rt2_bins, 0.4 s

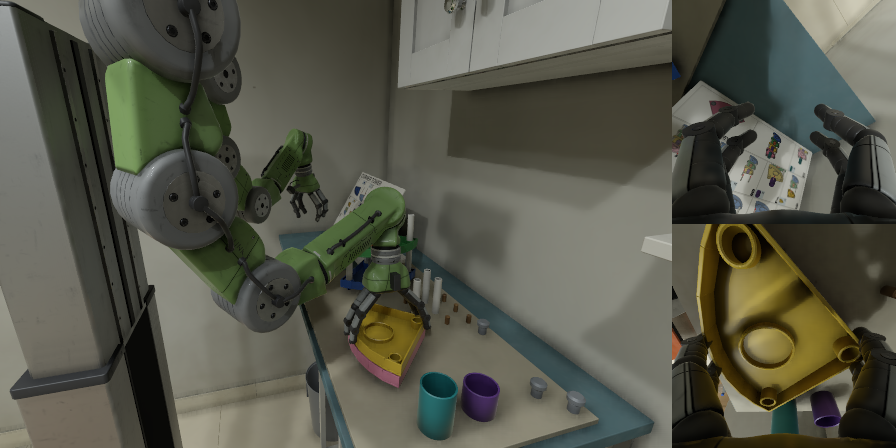R 407 -34 61, 0 -14 -99, 100 1 0, 126, tips 19 -81 141, 18 82 141, -18 83 140, -18 -81 141. L 357 527 168, 16 14 -98, -66 75 0, 66, tips 18 41 147, 18 -41 147, -18 -41 147, -18 41 147. Base. Camera 147 -586 478, 25 92 -29, 96 -26 0

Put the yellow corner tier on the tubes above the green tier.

0 129 130 142 128 128 133 0 128 129 128 128 128 128 128 128 128 128 128 128 128 128 128 128 128 128 121 128 128 128 128 128 128 128 128 128 128 128 128 128 128 128
